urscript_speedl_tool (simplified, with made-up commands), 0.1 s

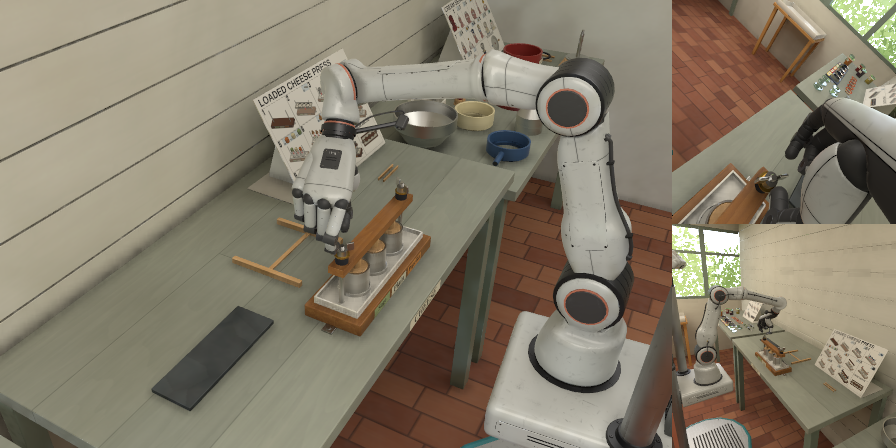R 5 745 1037, 0 100 -2, -25 -2 -97, 26, tips 23 34 155, 23 100 157, 9 62 105, -14 57 94, -30 55 85. Camera 1772, 0 56 83, 100 0 0

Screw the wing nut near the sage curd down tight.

speedl(in_tool([0.005, -0.004, 0.088, 0.00, 0.00, 0.00]), a=5)
rq_move(203)
set_thumb([-0.011, -0.051, 0.035])
set_index([0.000, -0.029, 0.003])
set_middle([0.000, 0.000, 0.000])
set_ring([0.000, 0.000, 0.000])
set_little([0.000, 0.000, 0.000])
